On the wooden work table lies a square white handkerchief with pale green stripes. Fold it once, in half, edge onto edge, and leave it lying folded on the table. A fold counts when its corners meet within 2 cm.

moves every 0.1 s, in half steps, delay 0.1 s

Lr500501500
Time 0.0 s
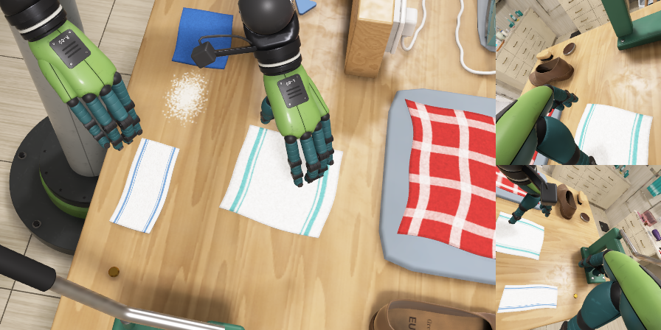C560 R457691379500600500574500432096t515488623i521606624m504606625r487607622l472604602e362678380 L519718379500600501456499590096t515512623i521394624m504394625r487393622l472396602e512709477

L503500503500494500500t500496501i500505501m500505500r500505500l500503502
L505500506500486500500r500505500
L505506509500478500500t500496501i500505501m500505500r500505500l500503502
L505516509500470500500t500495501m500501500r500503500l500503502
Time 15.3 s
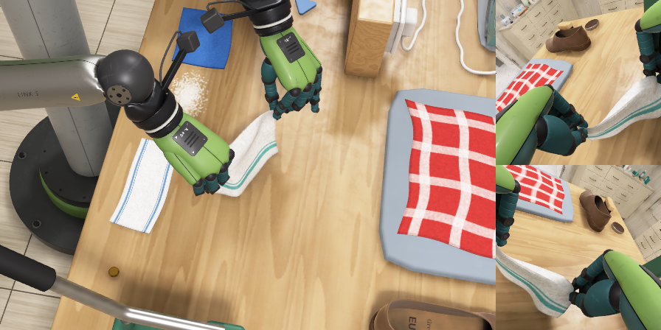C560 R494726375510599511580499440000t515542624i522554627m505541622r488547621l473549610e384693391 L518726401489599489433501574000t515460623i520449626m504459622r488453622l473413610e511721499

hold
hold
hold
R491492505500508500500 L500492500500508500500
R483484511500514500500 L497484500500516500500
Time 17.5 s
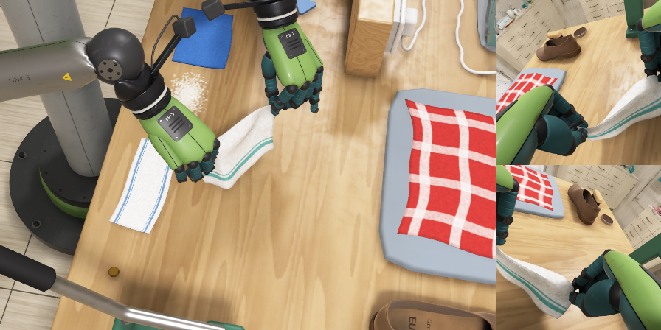C560 R489724378511599510572498430000t515542624i522554627m505541622r488547621l473549610e381693390 L517723401488599491443501582000t515460623i520449626m504459622r488453622l473413610e513719500

R512516484 L516514482
R519512474 L524510473
R522512471 L528510469
R521514473 L525514471
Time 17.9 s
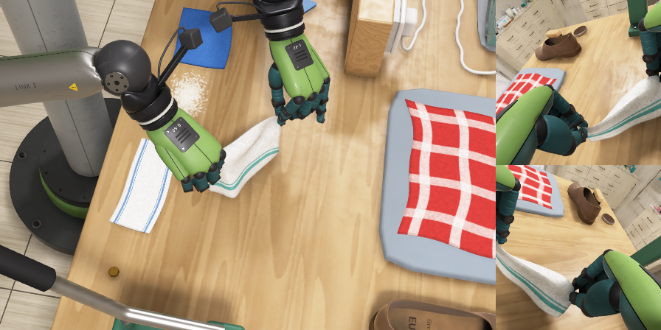C560 R492727374511599510572499430000t515542624i522554627m505541622r488547621l473549610e384693391 L520726398488599491443500582000t515460623i520449626m504459622r488453622l473413610e513719498

R518516478 L515520484
R513516482 L505524493
R509516489 L499526501
R506512492 L496522504
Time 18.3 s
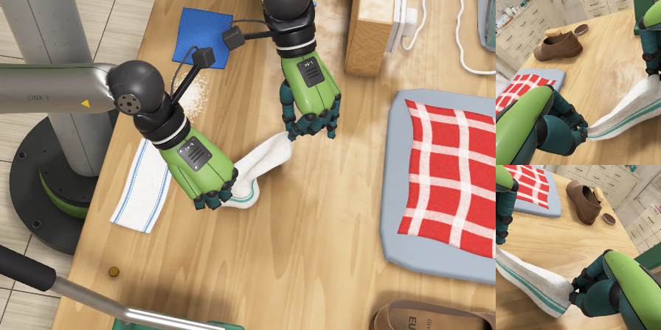C560 R496730369511599510572499431000t515542624i522554627m505541622r488547621l473549610e388693393 L524730394488599491443500582000t515460623i520449626m504459622r488453622l472412610e512719495

R503508497 L498512504
L500504503
R500500500
L500500500
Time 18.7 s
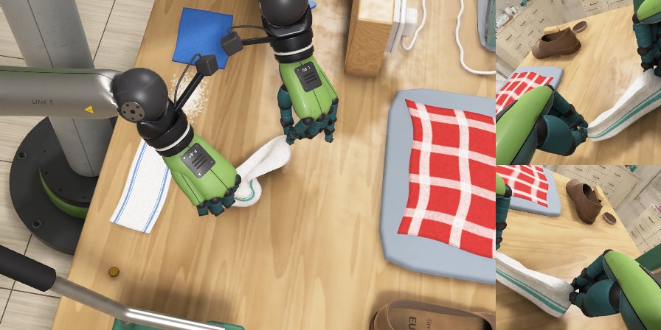C560 R497732368511599510572499430000t515542624i522554627m505541622r488547621l473549610e389693393 L523733394488599491443501582000t515460623i520449626m504459622r488453622l472412610e511720497

hold
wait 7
R503502489500504500500 L506500486500504500500
R508502476500508500500 L515502470500508500500
R513502467500510500500 L523502457500512500500
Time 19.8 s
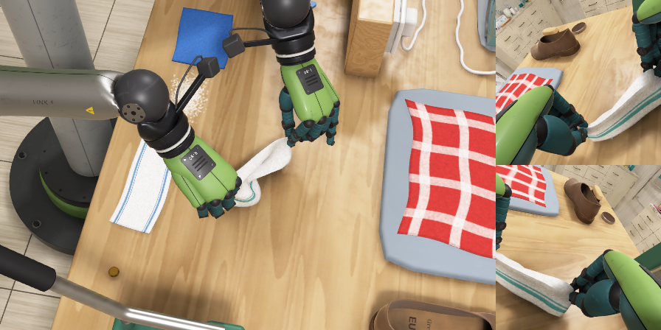C560 R497732367511599509570499429000t515542624i522554627m505541622r488547621l473549610e389693394 L524733392488599491445501583000t515460623i520449626m504459622r488453622l472412609e511720496

R514502460499512499500e524480505 L526502452500512500500
R514504462499512499500e524472502 L525502450500512500500t503484494i499516494m501500500
R511504465500512500500t502518493i498482493e523470501 L520502454499512501500t503480491i499518492m500501499l500499500
R511502474500508500500t502516493i498483493e518474502 L517500465499508499500t503477489i496519491m500502499
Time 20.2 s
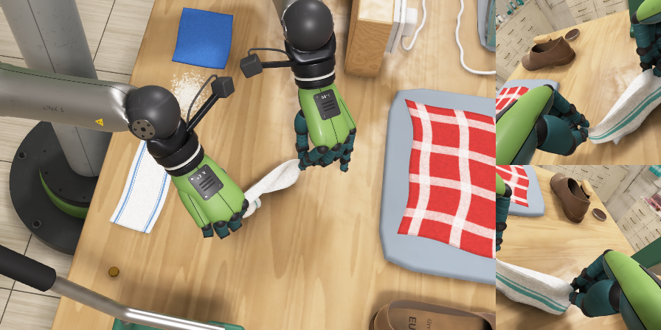C560 R500733359512599508564499423000t515542624i522554627m505541622r488547621l473549610e394689395 L530734382486599493453500588000t516460623i525451625m505459622r488453622l472412609e512716487

R506500483500506500500t501516494i498483494e513482502 L512500478499504499500t503474487i493518491m500503498
R502500490 L505500490t503476488m501502499
L501500499t502484493i497516493m500499500
R500500500t501515494 Lt501489496i497513495m499499501
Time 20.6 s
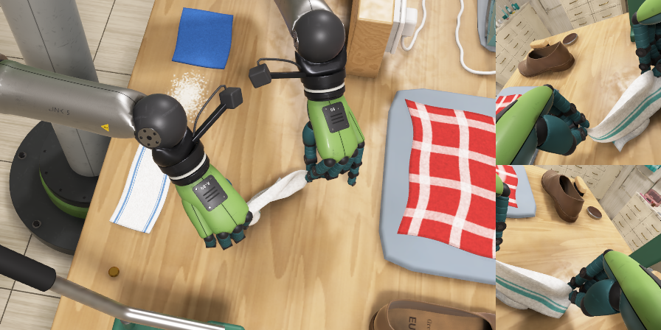C560 R502734355512599508561499421000t516543624i526553627m505542623r488547621l473549610e398685395 L532734377486599493456501590000t516459622i523450626m506459622r488453622l472411609e512713482

Lt501489496
hold
hold
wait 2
R498504489500502500500e500490497 L499500484500502500500
